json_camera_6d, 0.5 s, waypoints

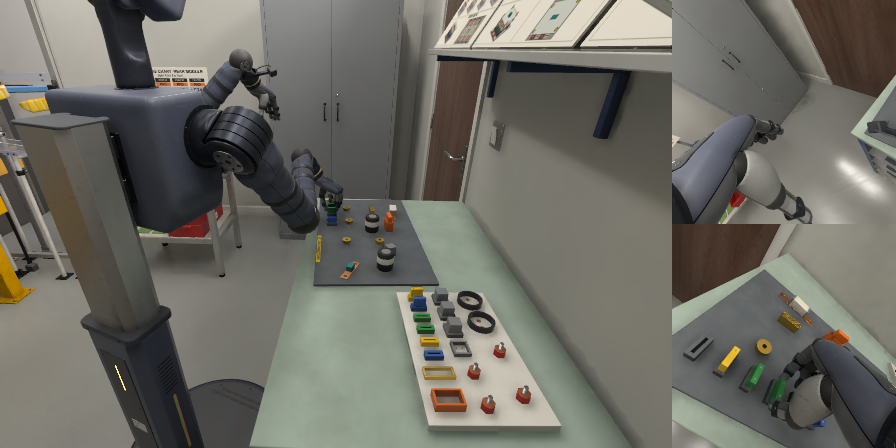R -14 -61 1290, 0 89 45, 100 0 1, 13, tips 15 26 124, 15 64 125, 6 44 70, -10 40 62, -21 40 56. L -246 -380 1259, 0 89 45, -39 42 -82, 96, tips 15 12 123, 21 -106 124, 4 -106 125, -13 -107 122, -28 -104 102. Base. Camera 572, 0 -89 -45
{"right": {"position": [-0.014, -0.061, 1.290], "rotation": [-0.013, -0.455, 0.891, 1.000, -0.003, 0.013], "gripper": 0.013, "thumb": [0.015, 0.026, 0.124], "index": [0.015, 0.064, 0.125], "middle": [0.006, 0.044, 0.070], "ring": [-0.010, 0.040, 0.062], "little": [-0.021, 0.040, 0.056]}, "left": {"position": [-0.246, -0.380, 1.259], "rotation": [0.920, 0.181, -0.349, -0.393, 0.415, -0.821], "gripper": 0.096, "thumb": [0.015, 0.012, 0.123], "index": [0.021, -0.106, 0.124], "middle": [0.004, -0.106, 0.125], "ring": [-0.013, -0.107, 0.122], "little": [-0.028, -0.104, 0.102]}, "base": [0.000, 0.000, 0.000]}

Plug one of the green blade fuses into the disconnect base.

{"right": {"position": [-0.014, -0.080, 1.281], "rotation": [-0.013, -0.455, 0.890, 1.000, -0.003, 0.013], "gripper": 0.000, "thumb": [0.017, 0.042, 0.120], "index": [0.018, 0.046, 0.119], "middle": [0.006, 0.044, 0.065], "ring": [-0.010, 0.040, 0.058], "little": [-0.021, 0.041, 0.053]}, "left": {"position": [-0.246, -0.381, 1.259], "rotation": [0.920, 0.181, -0.349, -0.393, 0.416, -0.820], "gripper": 0.096, "thumb": [0.015, 0.012, 0.123], "index": [0.021, -0.106, 0.124], "middle": [0.004, -0.106, 0.125], "ring": [-0.013, -0.107, 0.122], "little": [-0.028, -0.104, 0.102]}, "base": [0.000, 0.000, 0.000]}
